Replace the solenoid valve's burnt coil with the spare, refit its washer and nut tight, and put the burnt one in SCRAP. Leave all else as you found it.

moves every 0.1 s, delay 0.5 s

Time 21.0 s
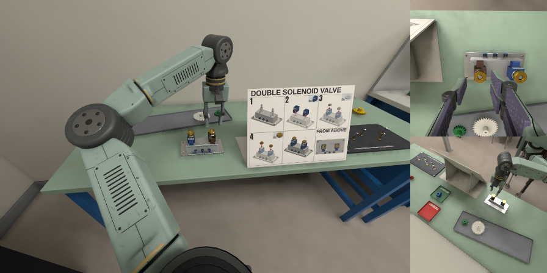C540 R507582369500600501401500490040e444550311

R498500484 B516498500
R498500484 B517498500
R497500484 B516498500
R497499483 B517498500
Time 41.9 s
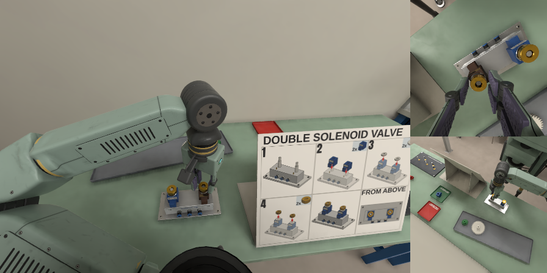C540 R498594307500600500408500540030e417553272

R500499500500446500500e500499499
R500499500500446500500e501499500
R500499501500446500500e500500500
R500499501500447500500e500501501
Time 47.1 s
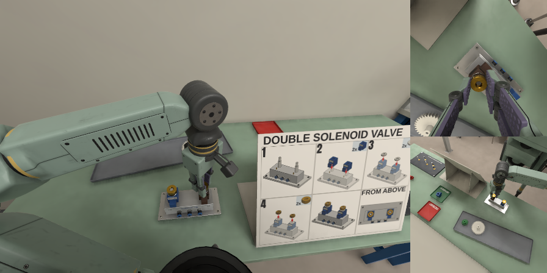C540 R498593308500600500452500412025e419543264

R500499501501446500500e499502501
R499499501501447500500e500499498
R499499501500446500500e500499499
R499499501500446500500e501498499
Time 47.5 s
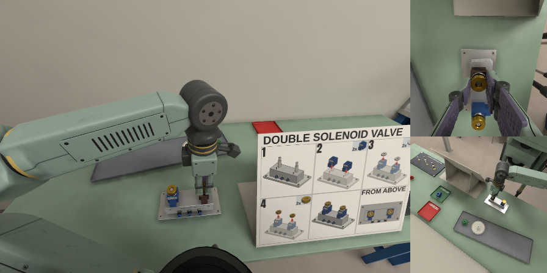C540 R498593307500600499528499404025e419544265

R499499502501447500500e501499499
R499499501501448501500e500502502
R499499501501457501500e501498499
R499499501500469500500e501496497
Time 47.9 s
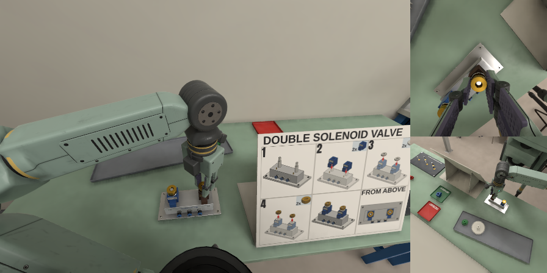C540 R497593307500600500589499454025e419544264

R499499502500483500500
hold
hold
R500500500500500500500
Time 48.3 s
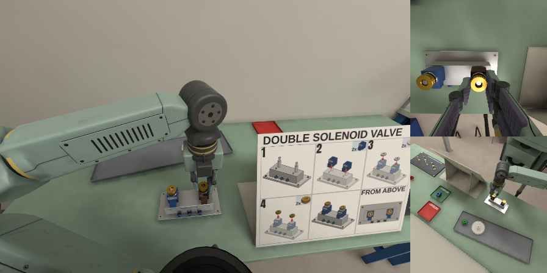C540 R498593307500600500597500524025e419544264

hold
hold
hold
R499500501501514501515
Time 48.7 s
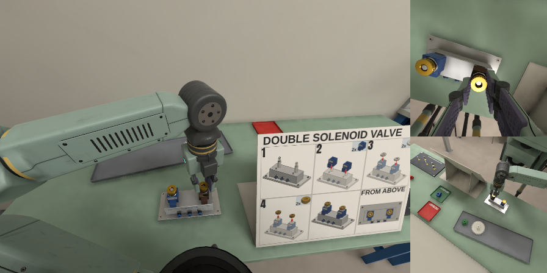C540 R498593307501600499592499539025e419543263

R499500501501528501508
R499500501500541500500
R500500501500550500500e496524520
R501500501500553500500e499515514
R500500500500553500500e500508507
R500500500500553500500e501502503
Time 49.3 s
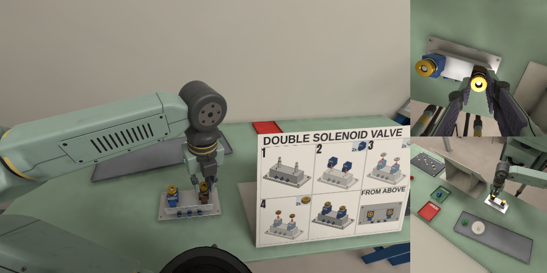C540 R497593308500600500596500526028e418546266

R500500500500554500500e501497499
R500500500500554500500e501498499
R500500500500553500500e500499499
R500500500500552500500e500500501
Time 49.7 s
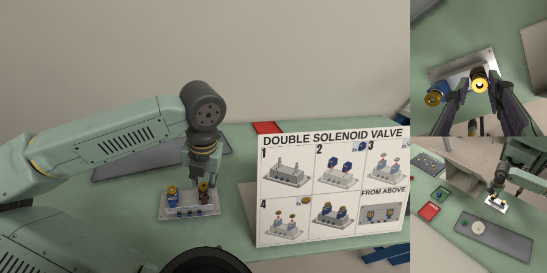C540 R498593308500600500590500456033e417554272

R500500499500553500500e500499500
R501500499500553500500e500500501
R501500500500553500500e501500501
R500500500500554500500e500501501
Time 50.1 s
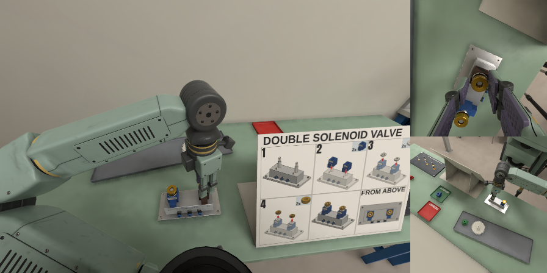C540 R497593308500600500530500405033e417554272

R500500500500554500500e500499499
R500500500500554500500e500501501
R500500500500553500500e500500500
R500500500500553500500e500500500
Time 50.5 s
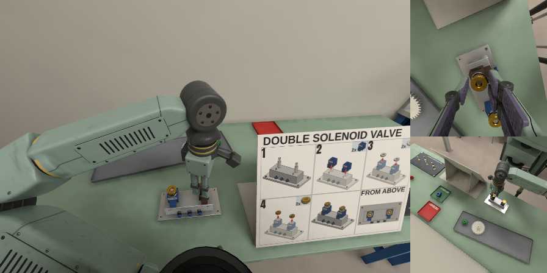C540 R498593308500600500463500407033e417554273

R500500499500550500500e500499499
R500500500500543500500e500499499
R500500500500529500488e500494495
R500500500500504500500e502485488
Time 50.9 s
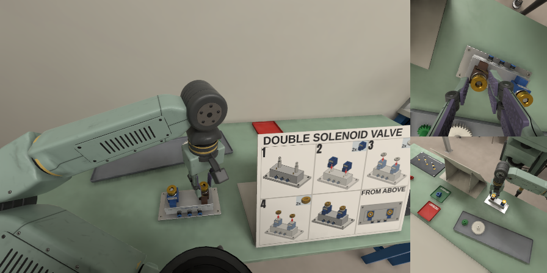C540 R498593308500600500407500462033e417554273

R500499500500478500500e503478483
R500499500500460500500
R500499500500451500500e504481484
R500499500500447500500e502494494
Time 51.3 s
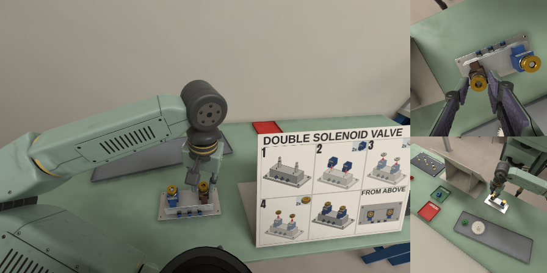C540 R498593308500600500406500533033e417554273

R500499500500446500500e500499499
R500499500500446500500e500501501
R500499500500446500500e501497498
R500499500500447500500e500499499
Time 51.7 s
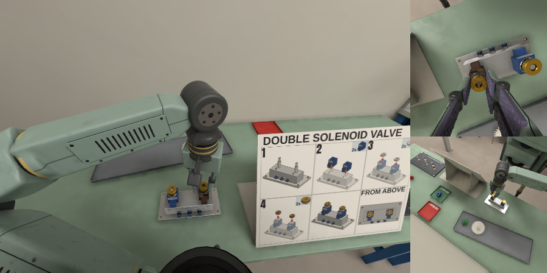C540 R498593307500600500401500513025e419546266

R500499500500447500500e499502502
R500499500500448500500e500502502
R500499500500447500500e500500500
R500499500500446500500e500501501
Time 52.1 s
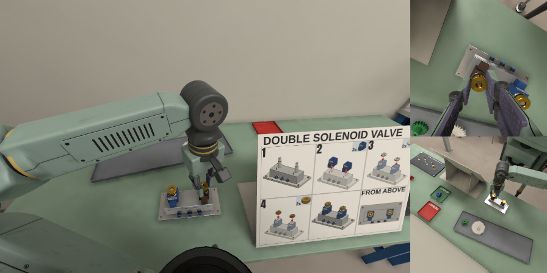C540 R498593308500600500428500430025e419543264

R500499500500447500500e500500500
R500499500500446500500e500501501
R500499500500446500500e501498498
R500499500500446500500e500499499
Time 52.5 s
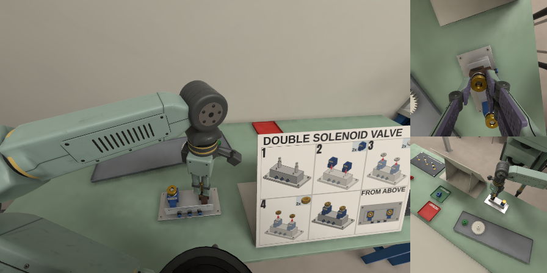C540 R498593307500600500489500401025e419544265

R500499500500446500500e500498499
R500499501500447500500e500499499
R500499501500448500500e500502502
R500499501500458500500e501498499
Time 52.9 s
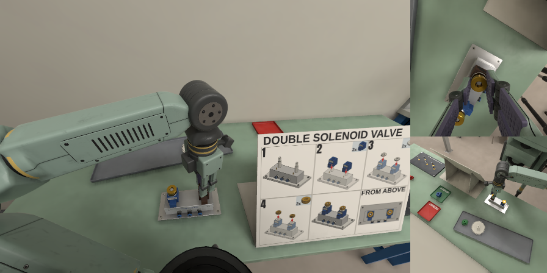C540 R498593307500600500570500429025e419544264

R500499501501471500515e500498498
R500499501501497500508
R500500500500521500500
R500501500500539500500e495529524
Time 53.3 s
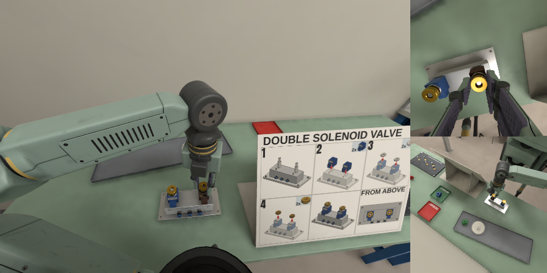C540 R498593307500600500600500501025e419544264

R500500500500549501500e496525522
R500500500500553501500e498515513
R500500500500554500500e501503504
R500500500500553500500e500501501
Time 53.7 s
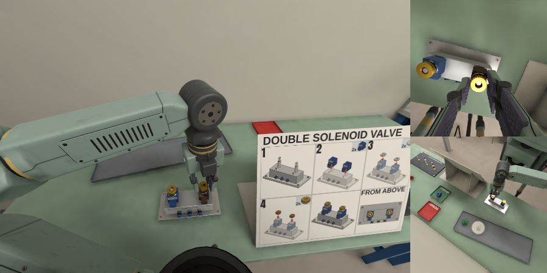C540 R498593308501600500597499526033e418547266

R500500500500553500500e500499500
R500500500500553500500e501497498
R500500500500553500500e500498498
R500500500500554500500e501498499
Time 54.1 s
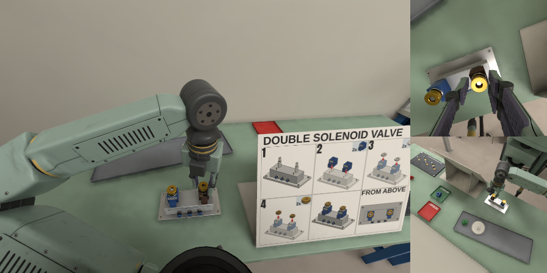C540 R498593308500600500589500455033e417554272

R500500500500553500500e500502502
R500500500500553500500e500501501
R500500500500554500500e500501501
R500500500500553500500e500499500
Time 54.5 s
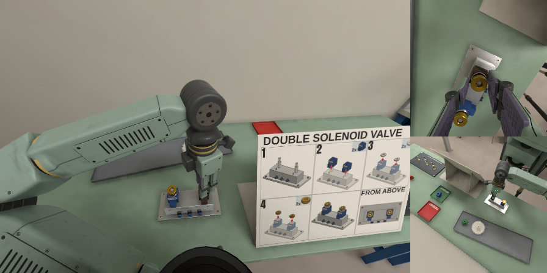C540 R498593308500600500531500405033e417553272

R500500500500553500500e500501501
R500500500500553500500e500499499
R501500500500552500500e500501501
R500500500500554500500e500499500
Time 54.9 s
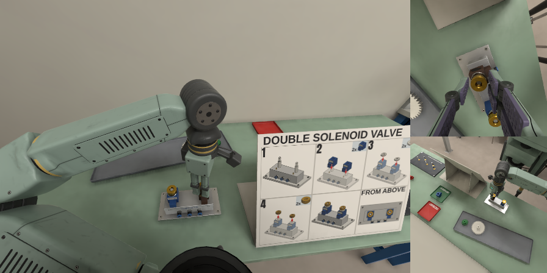C540 R498593308500600500453500412033e417554273

R500500500500551500500e500499500
R500500499500542500500e500501501
R500500499500531500500e500499498
R500500500500516500500
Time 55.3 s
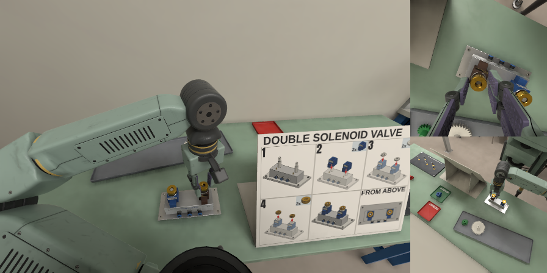C540 R498593308500600500404500472033e417554273

Re500497498
hold
hold
R500500500500487500488
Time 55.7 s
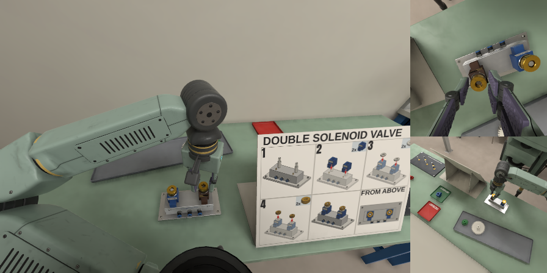C540 R498593307500600500406500534033e417554273

R500500500500472500500
R500500500500459500500e506471477
R500500500500451500500e505478482
R500500500500448500500e503490492
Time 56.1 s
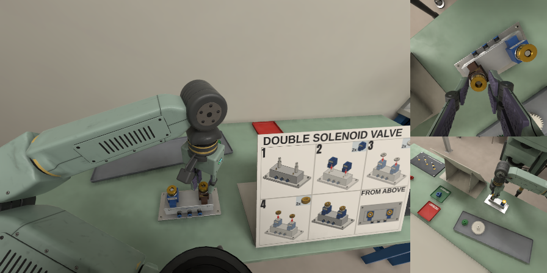C540 R498593307500600500412500547033e417553272

R500500500500446500500e500499499
R500500500500447500500e501498498
R500500500500447500500e500499499
R500500500500446500500e500499499
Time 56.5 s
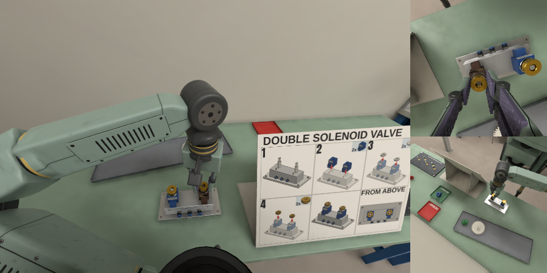C540 R498593308500600500400500503025e419544265

R500500500500447500500e500500500
R500500500500447500500e500501501
R500500500500447500500e500500500
R500500500500447500500e500500500
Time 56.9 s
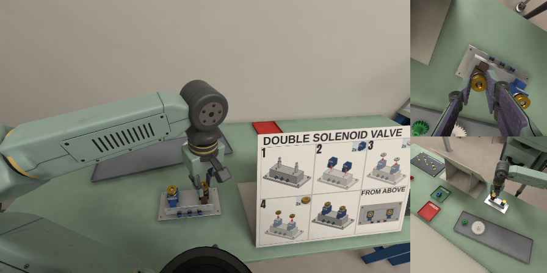C540 R498593307500600500421500438025e419543264

R500500500500447500500e499504503
R500499500500447500500e500500500
R500499500500445500500e500499499
R500499500500447500500e500498498
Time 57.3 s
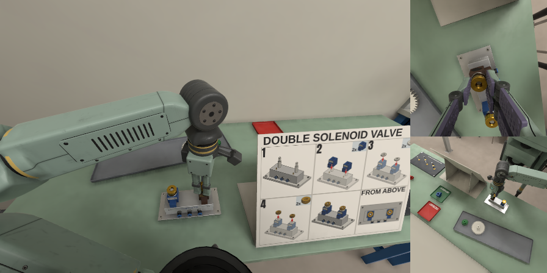C540 R498593308500600500499500400025e419543264

R500499500500447500500e500499499
R499499500500447500500e500501501
R500499500500448500500e500500500
R500499500500458500500e501498499
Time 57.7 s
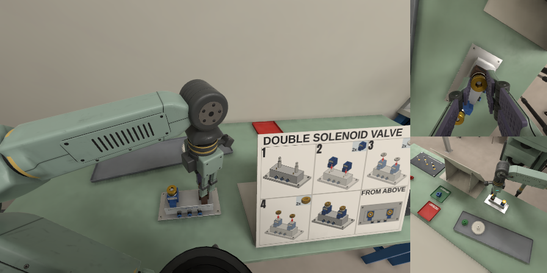C540 R498593307500600500564500423025e419544264

R500499500500470500500e500500500
R500499500500484500500
hold
hold
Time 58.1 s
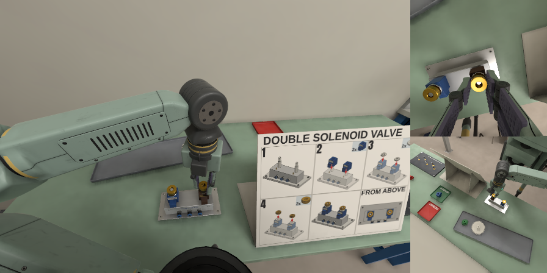C540 R497592307500600500600500492025e419543264

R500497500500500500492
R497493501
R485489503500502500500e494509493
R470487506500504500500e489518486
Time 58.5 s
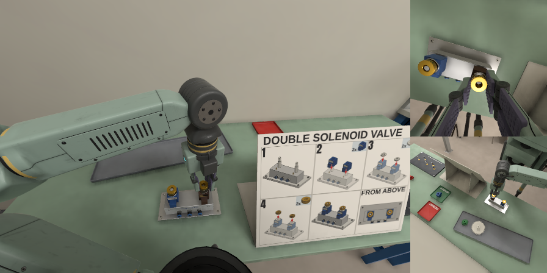C540 R498592307500600500592500538025e419543264

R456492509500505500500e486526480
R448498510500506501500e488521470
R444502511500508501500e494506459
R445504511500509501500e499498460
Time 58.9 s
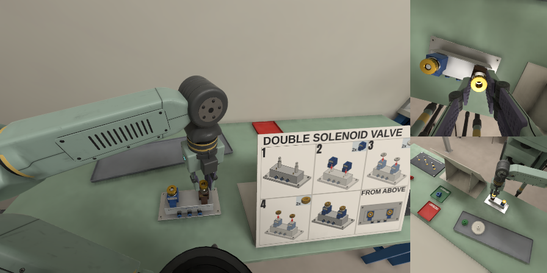C540 R497591308500600500592500539025e419542263

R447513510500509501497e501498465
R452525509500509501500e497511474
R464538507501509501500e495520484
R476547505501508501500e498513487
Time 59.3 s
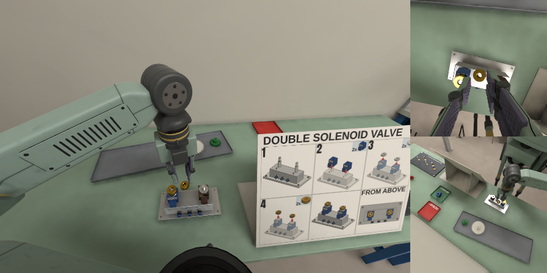C540 R477587312501600500595499531024e414552249

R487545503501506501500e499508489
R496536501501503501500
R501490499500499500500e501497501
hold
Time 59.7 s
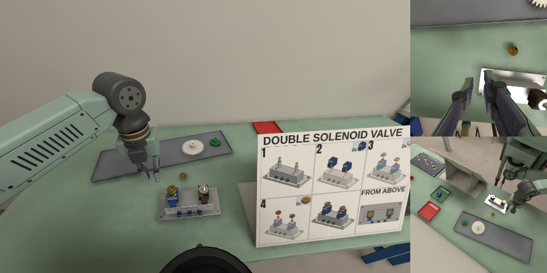C540 R457593315501600499598499519018e413554240

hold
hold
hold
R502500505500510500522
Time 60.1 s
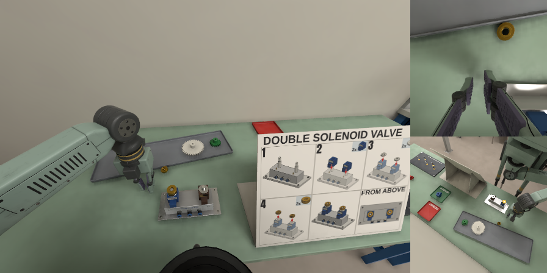C540 R451611317501600499599499511018e412559236

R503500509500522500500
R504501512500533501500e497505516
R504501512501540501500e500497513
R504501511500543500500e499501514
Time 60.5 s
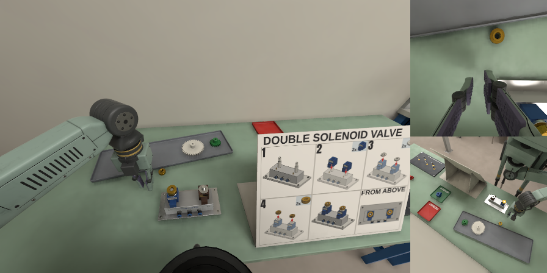C540 R451605316501600500599499512018e413558236

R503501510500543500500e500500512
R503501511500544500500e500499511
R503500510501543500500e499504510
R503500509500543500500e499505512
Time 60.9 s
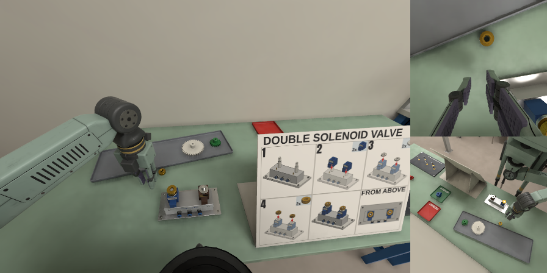C540 R453605320500600500597500475033e412559242

R503501509500543500500e501497509
R503501510500544500500e500501510
R503501510500545500500e501499511
R503501510500544500500e501498509
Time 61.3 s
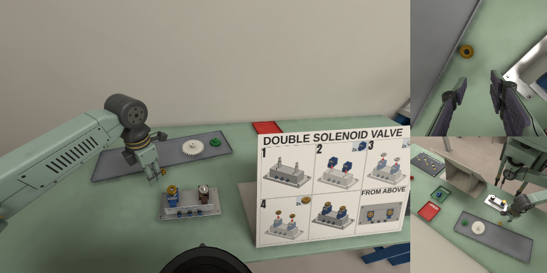C540 R454606325500600500562500422040e411560247

R503500510500544500500e500503511
R503501511500543500500e499509514
R504501513500542500500e502497513
R504501511500534500500e503493510
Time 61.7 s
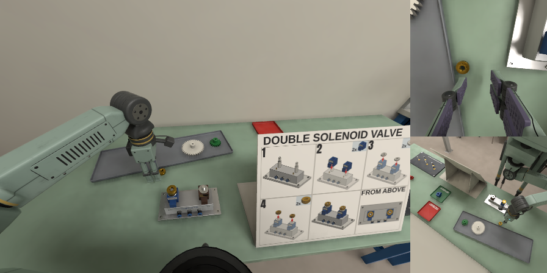C540 R455606329500600500502500400040e412560252

R503500508501524500500
R501501505501513500500
R501500502500505500500
hold
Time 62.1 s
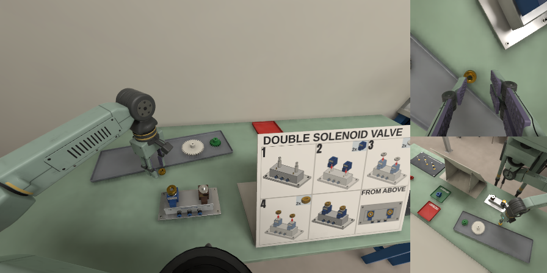C540 R456606334500600500440500420040e412560258

R500500500
R500501500501500500503
R501504498503503502503
R502507496505506504503
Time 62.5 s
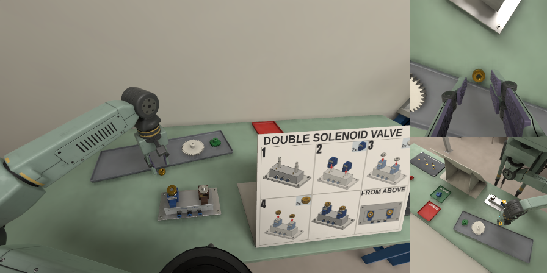C540 R457607337500600500419500442040e412560260

R502508495507506504503
R502509496507506504503
R501509497504504502503
R500509499501501501496
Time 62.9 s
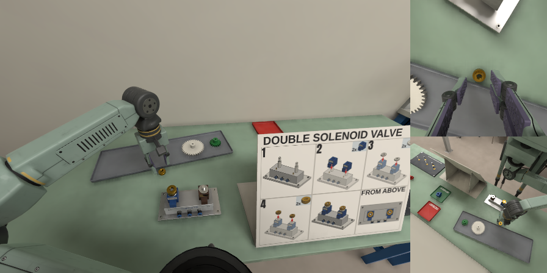C540 R458607337500600501419500442040e412560260

R500509500500500500500
R501508500
R500505500
R500502500
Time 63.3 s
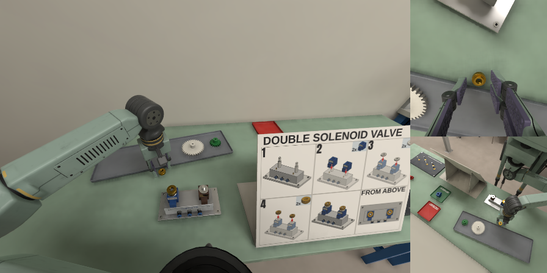C540 R459611335494599511413500450043e411563255

hold
R500500500500500500462
hold
hold
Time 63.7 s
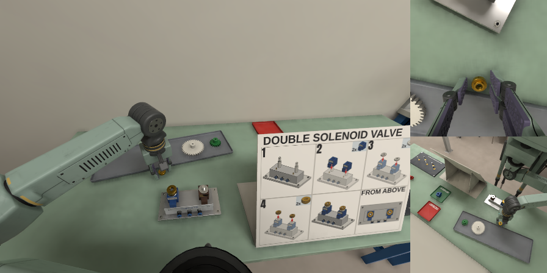C540 R459614335494599511413500450038e411564255

hold
hold
hold
hold
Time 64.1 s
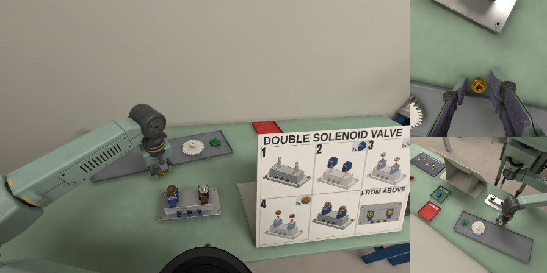C540 R459614335494599511413500450034e411565255

hold
hold
hold
R501496498
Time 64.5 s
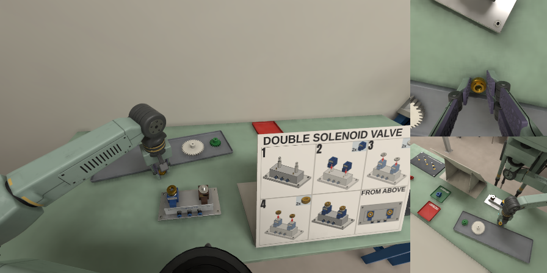C540 R459614335494599511413500450026e411565255

R501492496
R501489495
R500490495499499499500
R498494494497496495500
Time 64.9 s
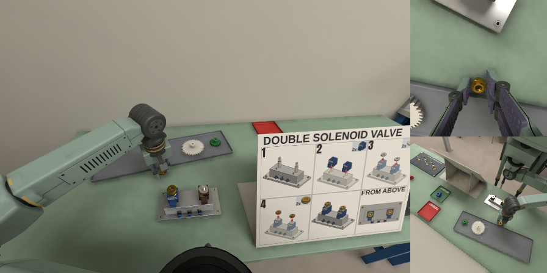C540 R459614335494599511413500450026e411565255

R494498493494492489500
R490500490491487483500
R488500486489483479500
R488500485488482477500
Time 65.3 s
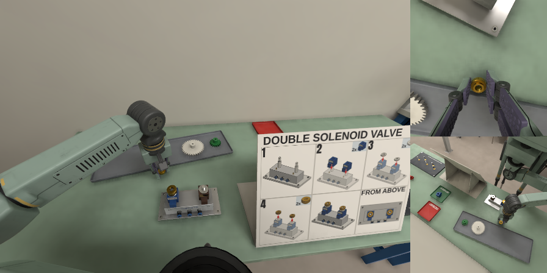C540 R459611333494599511413500450026e411563253

R487500485488482476500
R487500486488482477500
R487500486487481477500
R487500486487482477500
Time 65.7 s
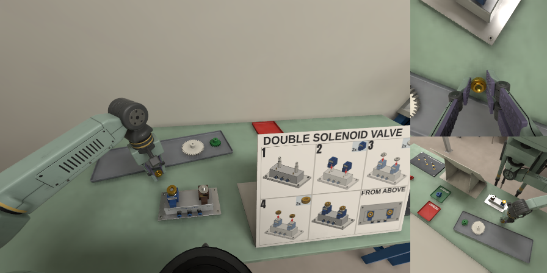C540 R455610329516599500425512435026e410569248

R487500487488483477500e502520479
R487500487488482477500
R487499487488482477500
R487499487488482477500
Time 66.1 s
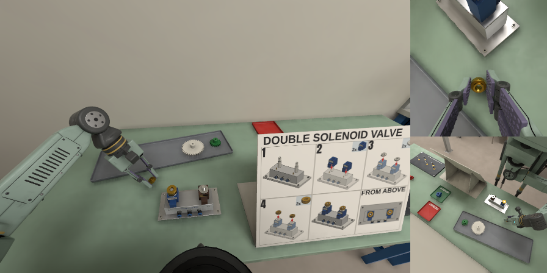C540 R450610322551586492453520414026e409579240

R487499487488483478500
R489499489491486482500
R491499492493489486500e505511483
R495501496496494492500
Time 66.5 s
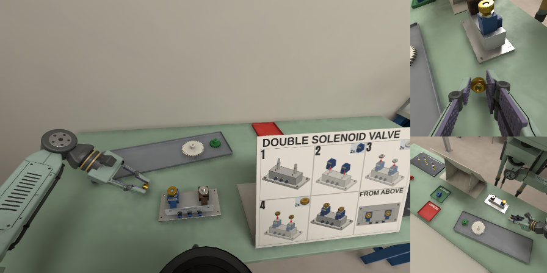C540 R444611317578562496484515402026e410590231

R499504499
R501506500
R501508500
R500507500
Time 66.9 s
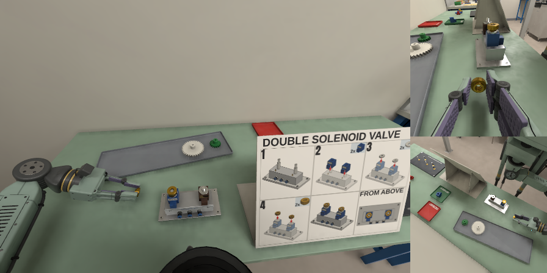C540 R439610312592538508508502400026e413596222

R500505500
R500503500
hold
hold
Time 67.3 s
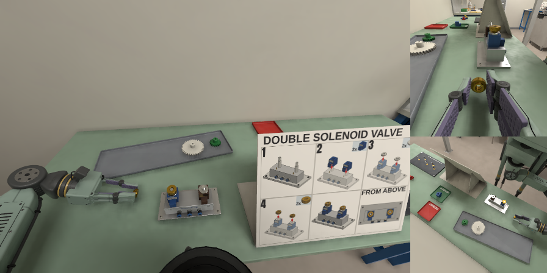C540 R439611312593536509510500400026e413597222

R500500500500500500515
R500500500500500500514
hold
hold
